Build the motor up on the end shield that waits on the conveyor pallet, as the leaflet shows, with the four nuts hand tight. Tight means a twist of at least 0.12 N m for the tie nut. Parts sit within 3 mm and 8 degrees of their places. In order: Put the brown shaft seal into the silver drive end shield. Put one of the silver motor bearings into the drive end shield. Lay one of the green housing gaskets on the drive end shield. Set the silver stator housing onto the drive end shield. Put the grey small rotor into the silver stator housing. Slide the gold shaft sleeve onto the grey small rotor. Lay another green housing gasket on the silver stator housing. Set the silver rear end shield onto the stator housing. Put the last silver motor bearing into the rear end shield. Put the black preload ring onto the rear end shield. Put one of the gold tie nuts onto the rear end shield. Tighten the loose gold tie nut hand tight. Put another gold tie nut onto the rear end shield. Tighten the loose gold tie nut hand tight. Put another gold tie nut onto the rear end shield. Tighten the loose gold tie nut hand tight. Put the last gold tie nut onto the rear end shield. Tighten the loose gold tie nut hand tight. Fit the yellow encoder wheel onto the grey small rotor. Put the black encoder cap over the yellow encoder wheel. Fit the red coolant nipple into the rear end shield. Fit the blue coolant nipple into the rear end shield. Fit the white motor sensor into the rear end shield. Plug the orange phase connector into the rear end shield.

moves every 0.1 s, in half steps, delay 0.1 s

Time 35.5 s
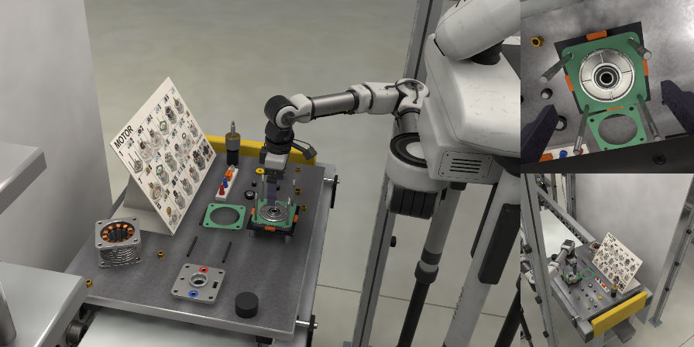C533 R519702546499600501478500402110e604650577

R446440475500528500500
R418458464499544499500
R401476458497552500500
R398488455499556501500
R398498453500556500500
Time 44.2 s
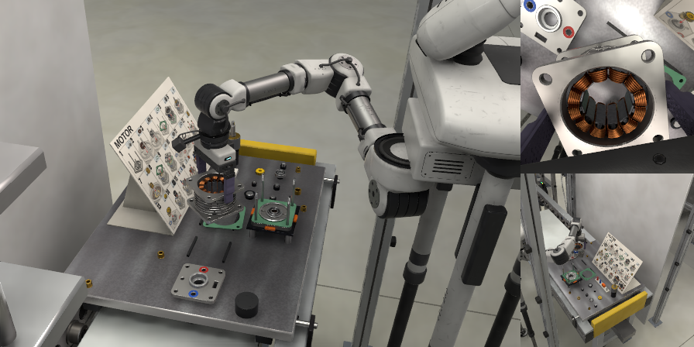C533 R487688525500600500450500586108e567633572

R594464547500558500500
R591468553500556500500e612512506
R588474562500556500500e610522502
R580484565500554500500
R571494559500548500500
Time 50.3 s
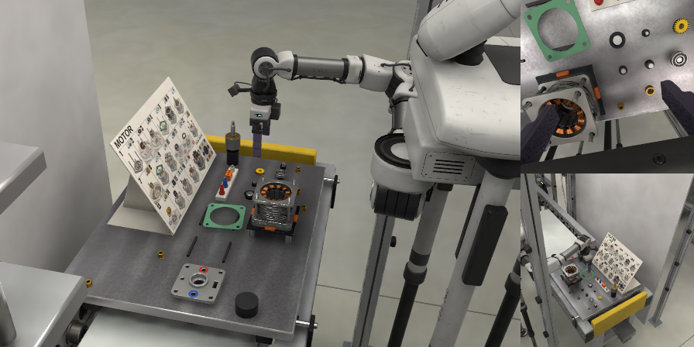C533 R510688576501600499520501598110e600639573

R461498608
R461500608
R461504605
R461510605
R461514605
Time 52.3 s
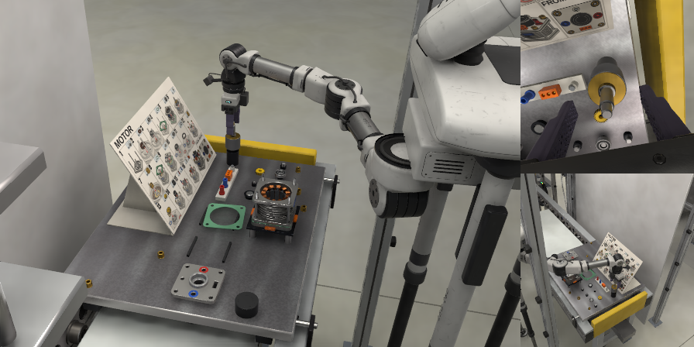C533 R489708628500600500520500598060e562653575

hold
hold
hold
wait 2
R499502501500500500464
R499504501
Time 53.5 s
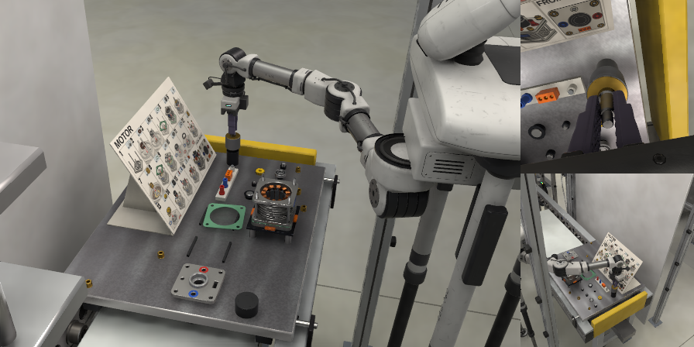C533 R489710628500600500520500598014e562655576

hold
R500474497
R499446496
R499420496
R500412494
R506414483
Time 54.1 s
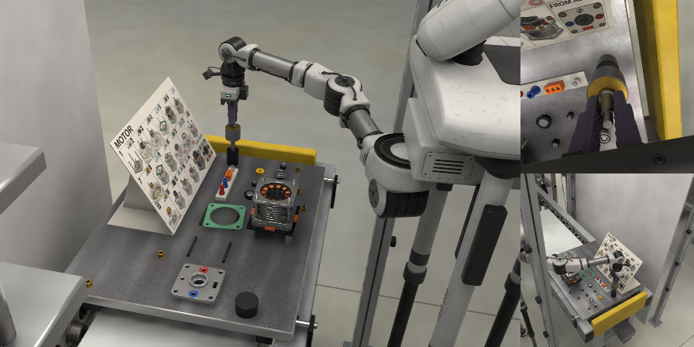C533 R489697628501600500520500598014e561648574

R513420467
R525430443
R531436423
R538444411
R536450406
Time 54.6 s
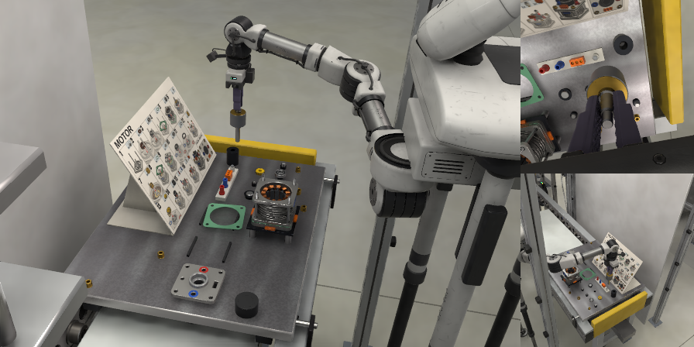C533 R495680612500600500520500598014e575639574

R536456404
R535462402e559484494
R538466402e557484491
R539470401
R542472398
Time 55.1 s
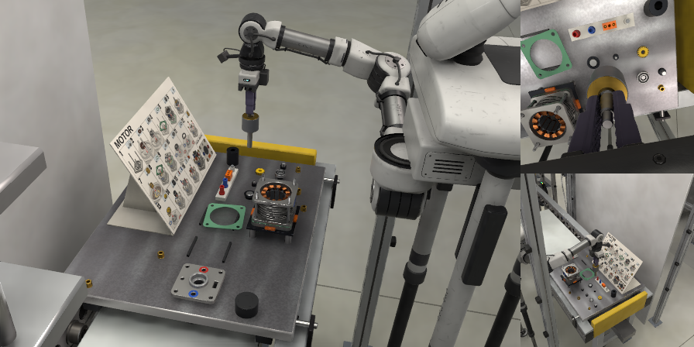C533 R503672590500600500520500598014e588634573

R542474395
R540478396
R539482398
R540490396
R540498399
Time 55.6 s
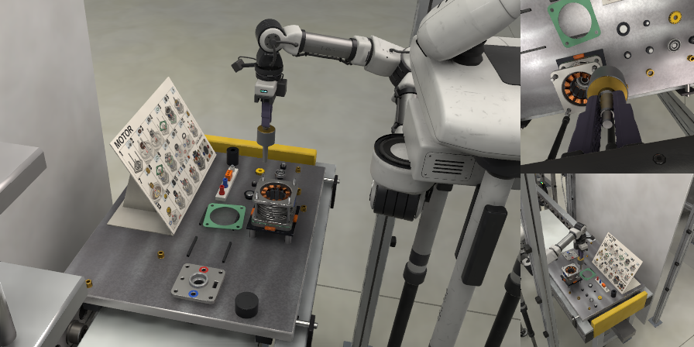C533 R514668563500600500520500598014e601629569

R532510416
R522526438
R511552466
R504574487
R501574499
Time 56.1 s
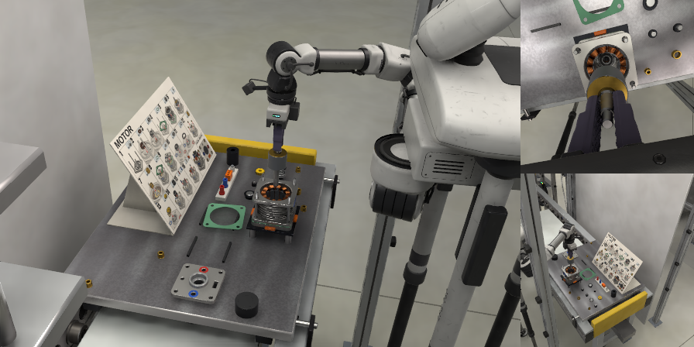C533 R520679547500600500520500598014e607631568

R503560500
R501530499
R501508499
hold
hold
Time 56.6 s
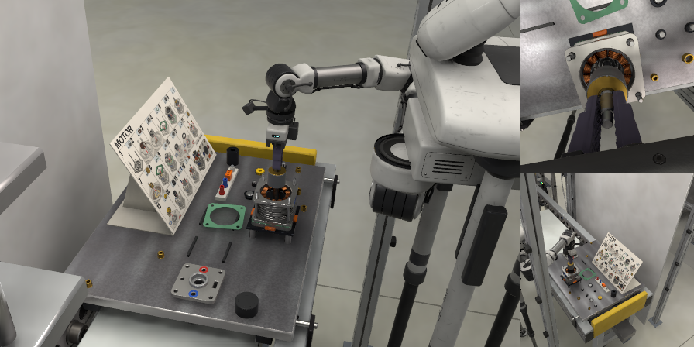C533 R520687547500600500520500598014e608635569

R500514500
R499532499
R500534497
R500524500
R501518499
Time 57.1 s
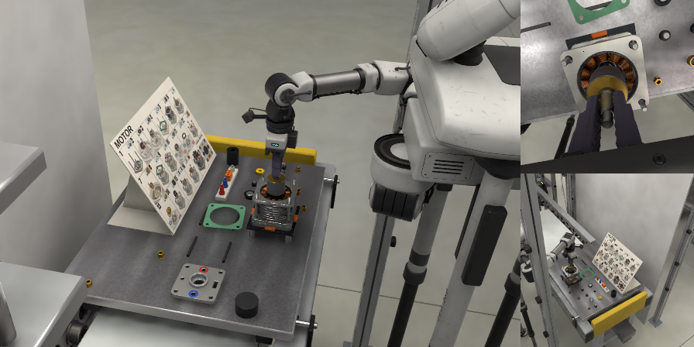C533 R520694546500600500520500598014e607637570

R500516500
R500514500
R500512500
hold
R500498500
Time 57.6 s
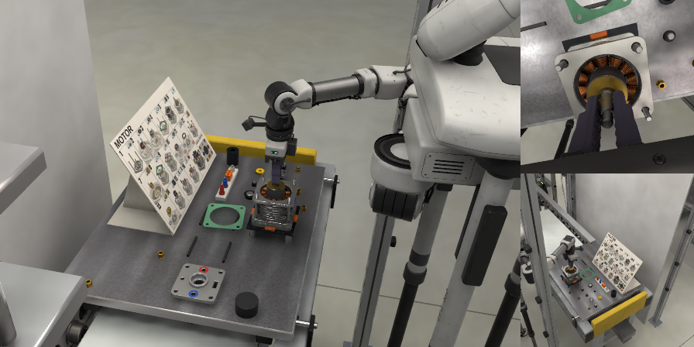C533 R520699546500600500520500598014e607639571

hold
hold
R500512500
R499528499
R499532499
R500524500
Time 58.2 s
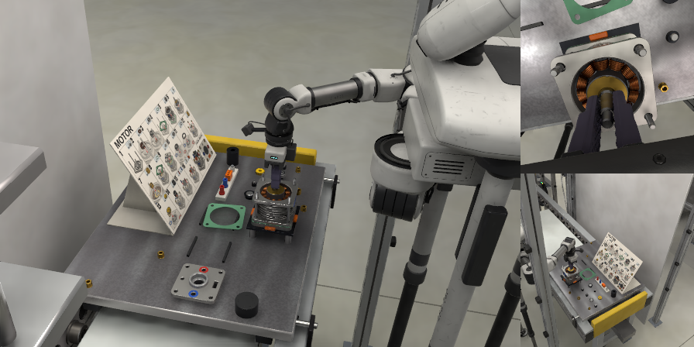C533 R520703546501600500520500598014e607641571

R500516500
R500510500
hold
hold
R500502500500500500516
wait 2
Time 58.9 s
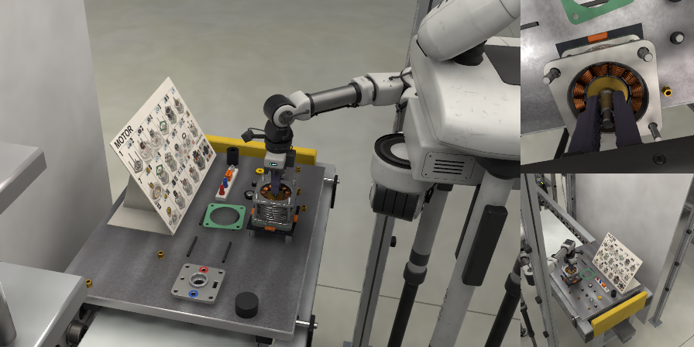C533 R520707546501600500520500598014e606643572

hold
hold
hold
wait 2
Re499518504
Re497550511
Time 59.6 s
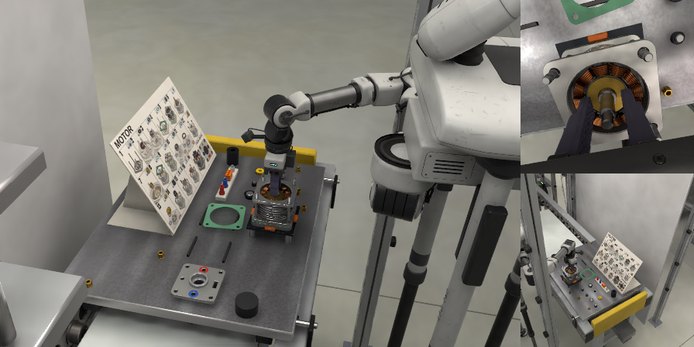C533 R520707546501600500520500598030e606644572

Re494572514
R500502500e490580513
Re485584510
hold
Re480578503
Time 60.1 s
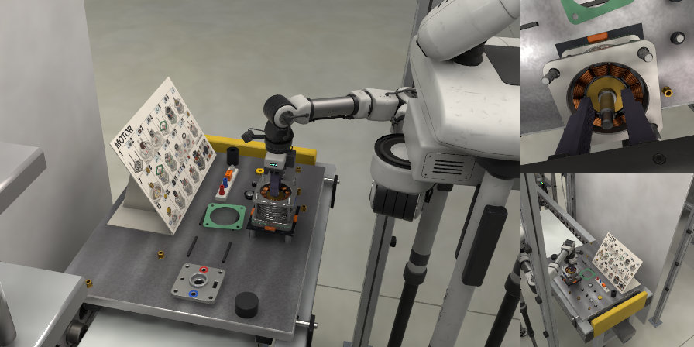C533 R520707546500600500520500598030e604662575

Re479598502
Re470596496
R500492500500500500507e476554496
R500464500e486498503
R503442503e490464507
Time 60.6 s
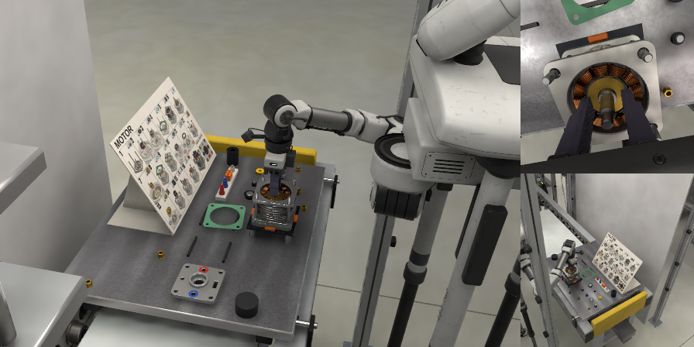C533 R520706546500600499520500598032e599678575

R506436511
R513448527
R523472554
R534496576
R542520586
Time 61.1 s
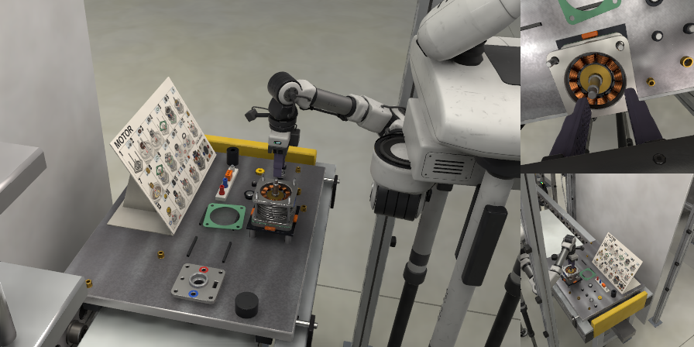C533 R524694554500600500520500598037e605673575

R543538587
R542552586
R539560583
R533568575
R527576566
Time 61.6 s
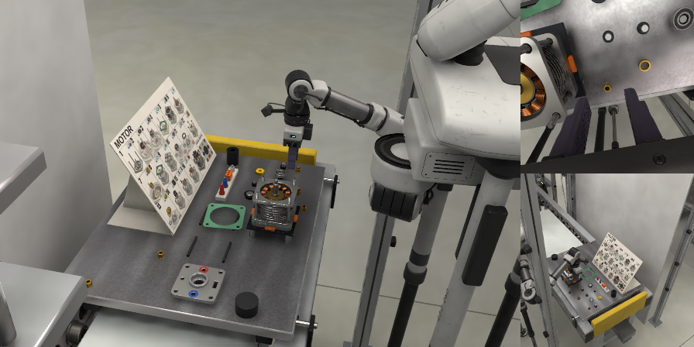C533 R533704575500600499520501598037e617680569

R522586555
R519588541e518548476
R510574524e503562477
R503554511e494560480
R500528503e494536489
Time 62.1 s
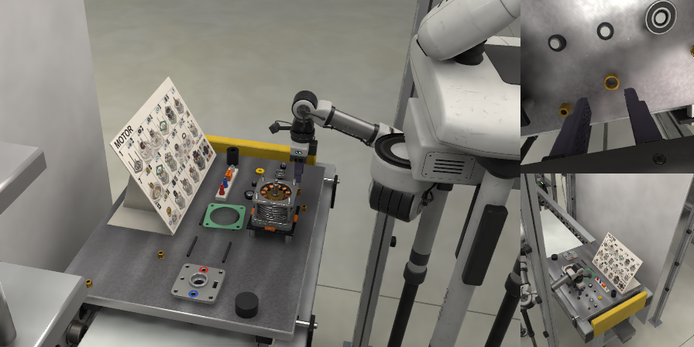C533 R539726588500600499520501598037e621696562

hold
R500500500
hold
R500506500
R501526501e496530487
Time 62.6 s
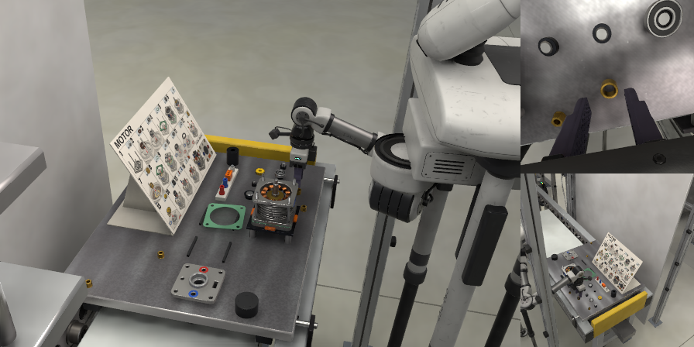C533 R539729588500600500520500598037e621697562

R503542503e489556477
R501542501e487556476
R501530501e493534484
R501516501
hold
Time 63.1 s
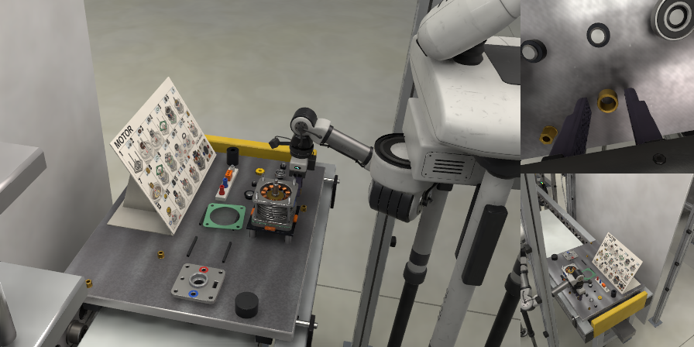C533 R539737588500600500520500598037e619707558

hold
R500500500501500499463
hold
hold
hold
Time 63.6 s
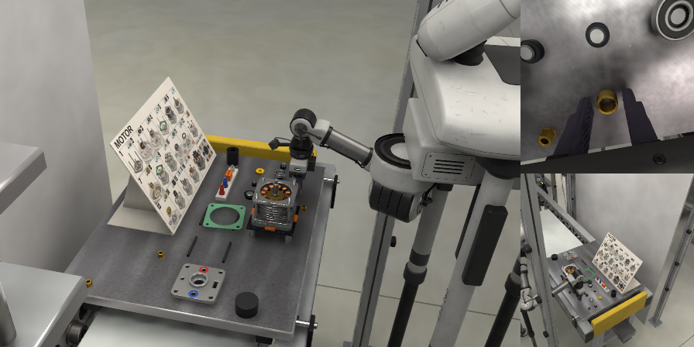C533 R540737588501600500520500598022e619707558

hold
hold
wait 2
R499474499e506476511
R499446496e511444525
R496422487e514408537
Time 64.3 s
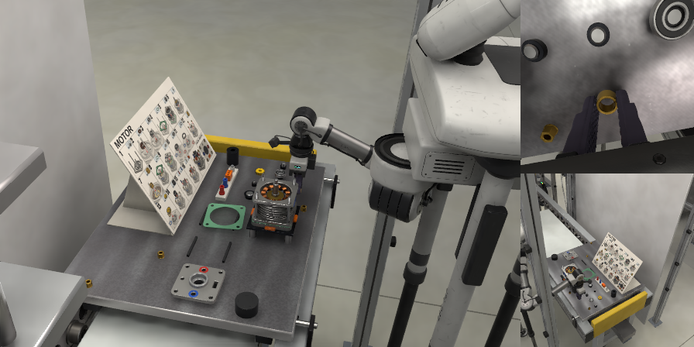C533 R539732588501600500520499598021e620702560

R489414475e516388538
R481410459e513372535
R477414446499500501500e507366527
R473420439e502364518
R471426435e492372511
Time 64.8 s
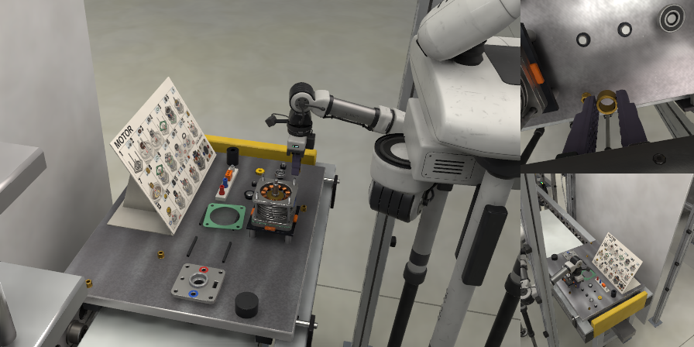C533 R535710577500600501520499598021e623669568

R467432431e476402510
R464436428
R461444422e462438510
R463454418e460428506
R466468421e458442506
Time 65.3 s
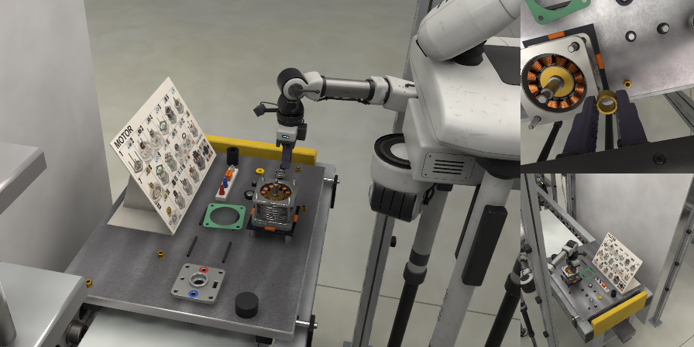C533 R526694558500600501520499598021e614647570

R468484429e458468509
R477504452e466490509
R486518472e482502507
R496516487
R499506496
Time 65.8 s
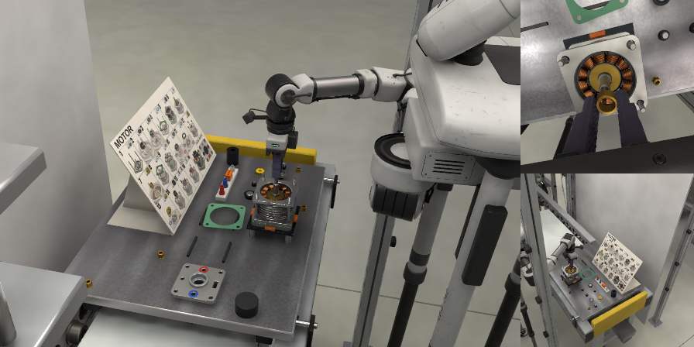C533 R521695547500600500520500598021e607643572

hold
hold
R500516500
R499532499
R497534497
R499528499
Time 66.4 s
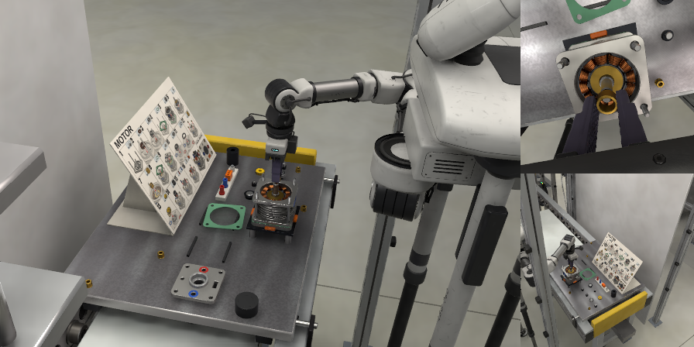C533 R520698546500600500520500598021e606645573

R500530497
R499534499499500501500
R500532500
R500524500
hold
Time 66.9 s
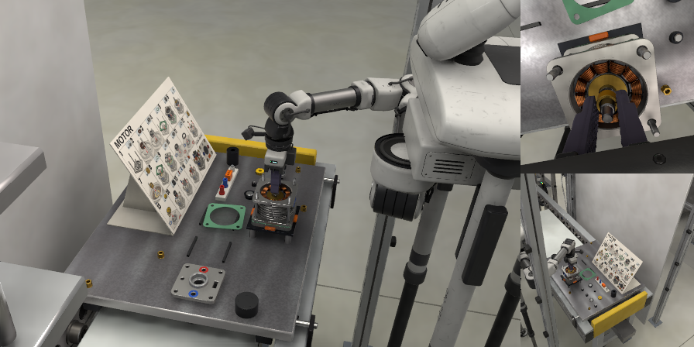C533 R520707546500600500520500598021e606649573

R500504500
hold
hold
R500502500499500499514
R500502500499500499510
R500502500500500500500
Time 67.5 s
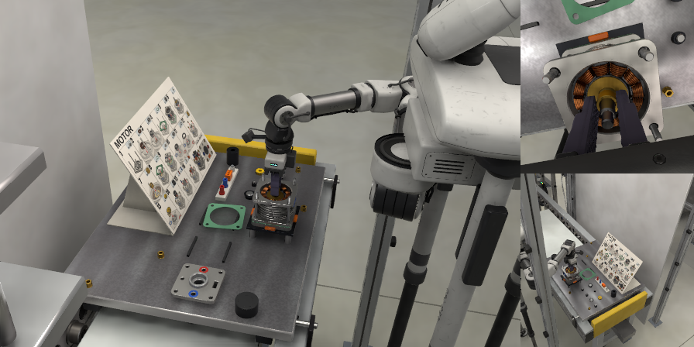C533 R520708546500600499520501598029e606649573

hold
R500500500
hold
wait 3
R499466499500500500540
R496436499500500500540
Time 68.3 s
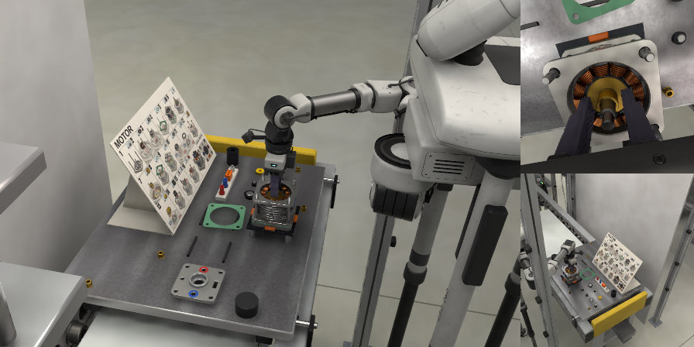C533 R520707546500600499520501598031e606650573

R487424501500498500540
R473438507500496500540
R442466516500494500540
R417498522500492500540
R407530526501490499540
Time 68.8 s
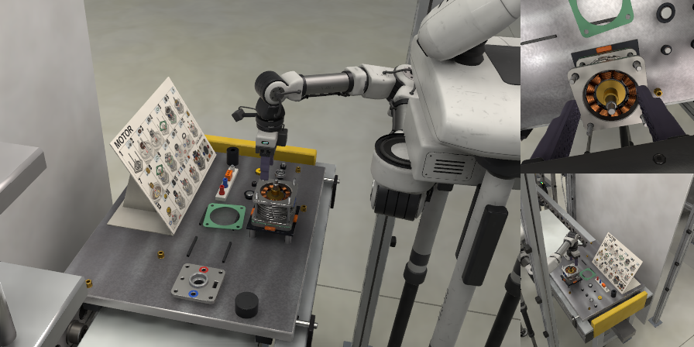C533 R509693549500600500516500599074e595642574

R410556526501490499536
R420578522500492500500
R431594516501492501500
R448606510501494501500
R465608507
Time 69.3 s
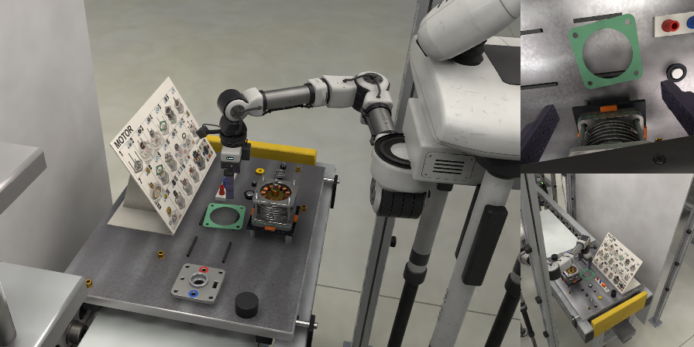C533 R490713554501600500509500600110e576651577

R482592504500498503500
R492570503e494544503
R499540501
R500516500500500500500
hold
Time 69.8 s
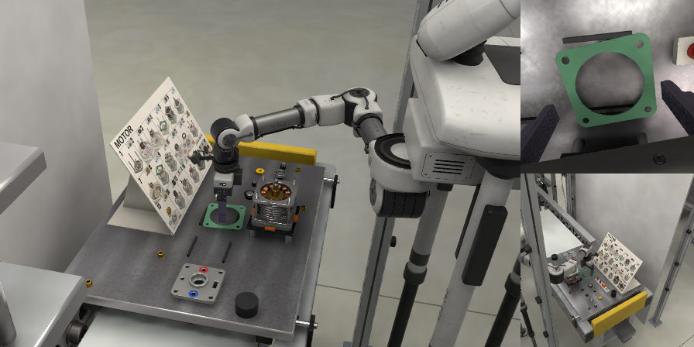C533 R487729555500600500508500600110e574660578

hold
R499516504496502501500
R496534510490502501500
R497538509492502500500
R499528504
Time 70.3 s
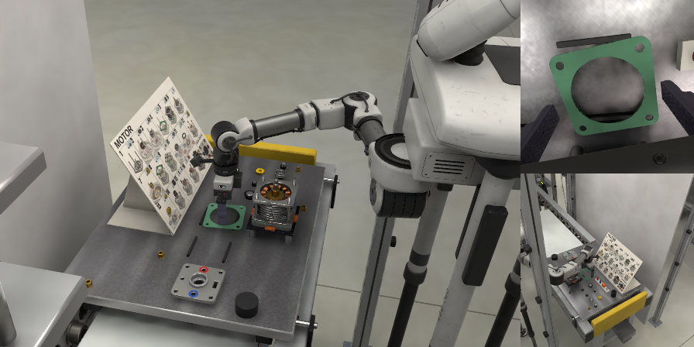C533 R486734556500600495509505599110e574664578

R500516497499500501500
R499506493
R500504494506500500500
R499506499513500499500
hold
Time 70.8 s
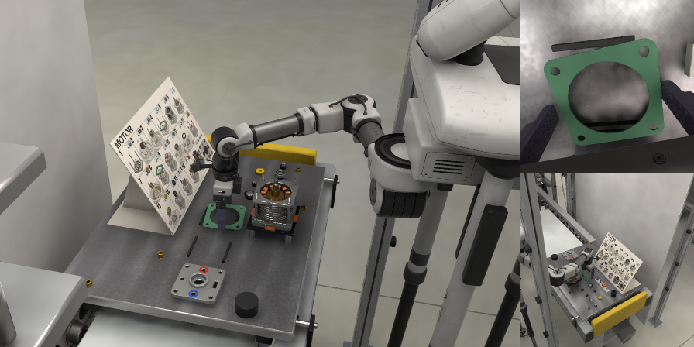C533 R486737555500600497509503600110e574665578

hold
hold
R500500500500500500460
R500500500500500500460
R500500500500500500460
R500500500500500500460
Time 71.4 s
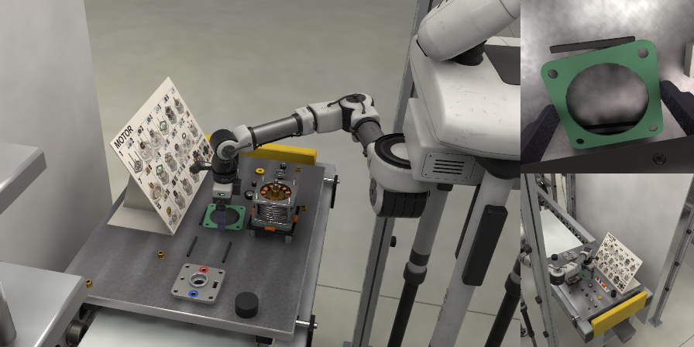C533 R486737555500600500509500600107e573664578

R500500500500500500490
R500500500500500500490
R500500500500500500490
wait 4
R500468500
R500436500
R503408500
R507398499
